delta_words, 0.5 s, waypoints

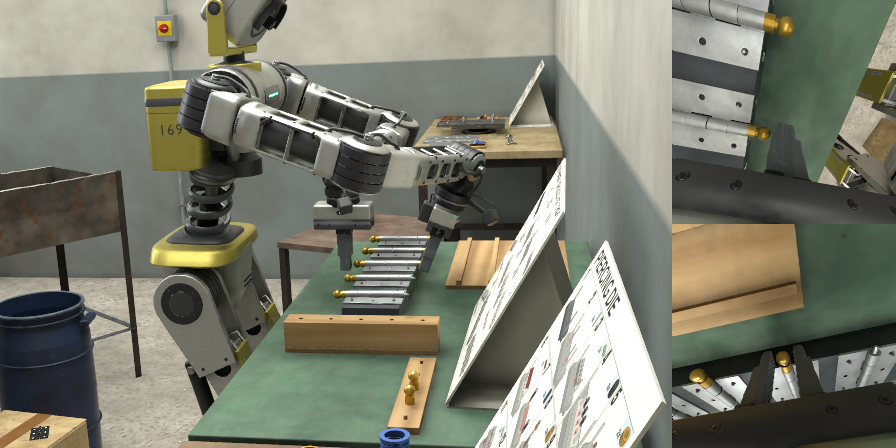R 149 468 1720, -36 93 7, -19 0 -98, 24. L -4 470 1749, -1 100 0, -98 -1 19, 0. Base. Camera 511, -1 22 98, 100 5 0

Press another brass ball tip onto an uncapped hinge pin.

R right 3 up 40 near 7 cw 1 L right 0 B500500500
